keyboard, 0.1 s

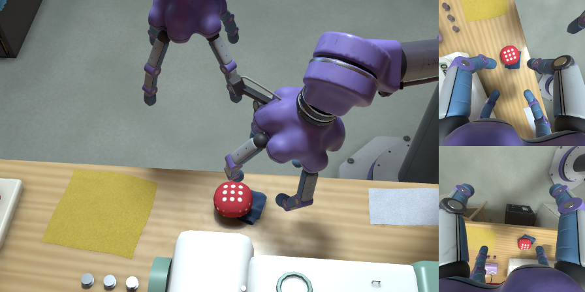R -73 705 713, 0 100 0, 72 0 -70, 195, tips 0 -110 179, 109 0 179, 0 109 179, -109 0 179. L 59 716 485, -29 95 12, -33 -22 92, 95, tips 0 57 179, 57 0 179, 0 -57 179, -57 0 179. Camera 1639, -3 80 59, 100 3 0

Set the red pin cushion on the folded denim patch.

L> x1
